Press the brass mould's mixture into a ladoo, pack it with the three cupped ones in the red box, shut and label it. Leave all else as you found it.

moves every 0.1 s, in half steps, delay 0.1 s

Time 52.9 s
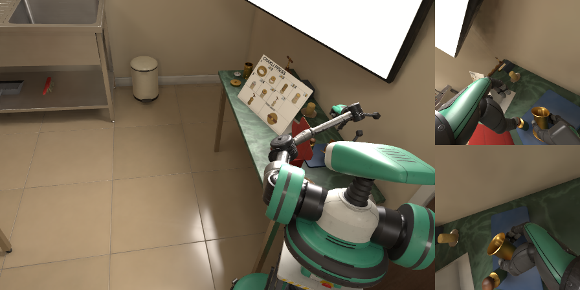C543 R669768545458544579574567502037t514522624i523574625m506574625r490543556l478542551e687760428 L664728547501598521494521402054t515487624i524419625m506418625r490460566l478461559e588721487

R465518473456526567500e501474524
R467526474463524567500e506484513
R468526477465522566500e502494505
R482522486468514565500e508490507
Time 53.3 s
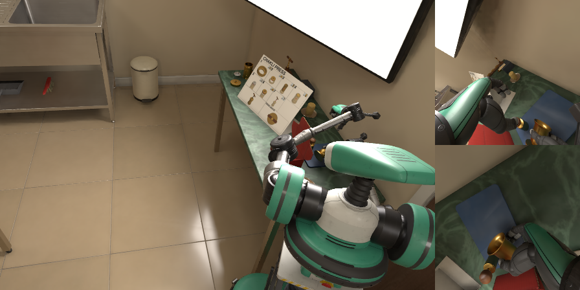C543 R661773539450545574529589465037t514522624i523574625m506574625r490543556l478542551e688755433 L664728547501598520495520402054t515487624i524419625m506418625r490460566l478461559e588721487

R493510497470506565500e511480515
R493500497467502577500e515470521
R480498492461500592500e514466525
R472498489458500600500e511462528
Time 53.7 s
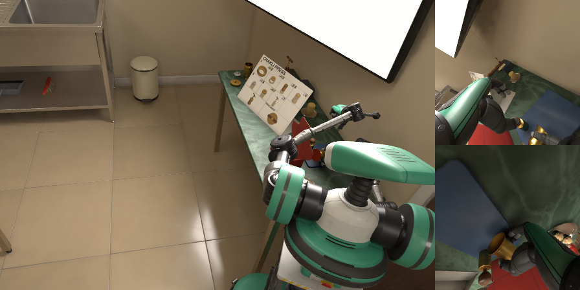C543 R657774537431530566480579443037t514522624i523574625m506574625r490543556l478542551e690750437 L664728547501598521495521402054t515487624i524419625m506418625r490460566l478461559e588721487

R470502488460500596500e508458529
R483500493475500563500e505468521
Re501486509
R498496499500500506500
